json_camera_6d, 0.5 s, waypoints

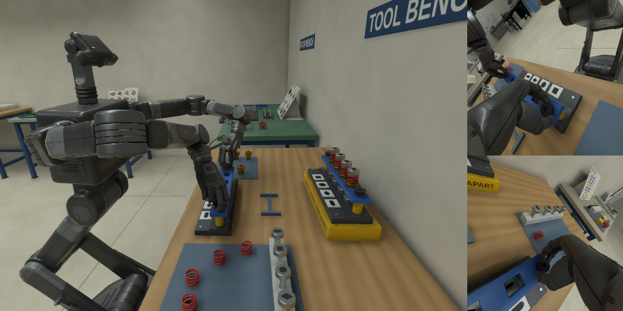R -49 153 798, 5 93 35, 47 29 -83, 23, tips 15 27 124, 24 66 125, 6 66 124, -10 43 56, -22 42 51. L -24 39 1101, 4 94 34, 57 -30 77, 24, tips 15 -28 124, 23 -67 125, 6 -66 124, -10 -43 56, -22 -42 51. Base. Camera 1359, -4 -94 -35
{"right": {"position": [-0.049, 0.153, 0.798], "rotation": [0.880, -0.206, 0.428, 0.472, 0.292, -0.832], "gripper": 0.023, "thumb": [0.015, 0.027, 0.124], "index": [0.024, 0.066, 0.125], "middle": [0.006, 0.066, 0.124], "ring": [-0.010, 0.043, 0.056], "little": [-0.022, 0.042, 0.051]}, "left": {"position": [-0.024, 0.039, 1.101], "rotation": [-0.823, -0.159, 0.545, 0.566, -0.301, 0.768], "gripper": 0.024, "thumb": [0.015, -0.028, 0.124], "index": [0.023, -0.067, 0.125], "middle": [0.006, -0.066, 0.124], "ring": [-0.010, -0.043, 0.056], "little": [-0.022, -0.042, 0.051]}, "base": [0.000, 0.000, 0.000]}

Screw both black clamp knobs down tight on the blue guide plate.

{"right": {"position": [-0.050, 0.153, 0.798], "rotation": [0.999, -0.031, -0.037, -0.024, 0.349, -0.937], "gripper": 0.010, "thumb": [0.014, 0.027, 0.124], "index": [0.024, 0.067, 0.125], "middle": [0.005, 0.066, 0.124], "ring": [-0.011, 0.043, 0.056], "little": [-0.021, 0.041, 0.051]}, "left": {"position": [-0.025, 0.039, 1.102], "rotation": [-0.449, -0.292, 0.844, 0.893, -0.186, 0.411], "gripper": 0.011, "thumb": [0.015, -0.027, 0.123], "index": [0.024, -0.067, 0.124], "middle": [0.006, -0.067, 0.124], "ring": [-0.010, -0.043, 0.056], "little": [-0.021, -0.041, 0.051]}, "base": [0.000, 0.000, 0.000]}
